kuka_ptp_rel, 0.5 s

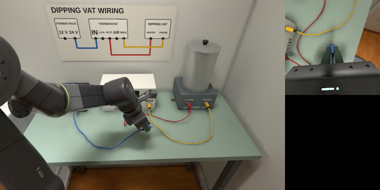R joints -6 12 111 -27 41 64, 468 -80 75, 33 -27 -91, -63 -78 0, 12. Torso joints 283. Camera 43 -270 593, 71 35 -61, 45 -89 2

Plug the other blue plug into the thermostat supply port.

PTP_REL {A1 -3.72, A2 -3.00, A3 0.00, A4 6.39, A5 -1.75, A6 -17.12}
GRIP(0.0)
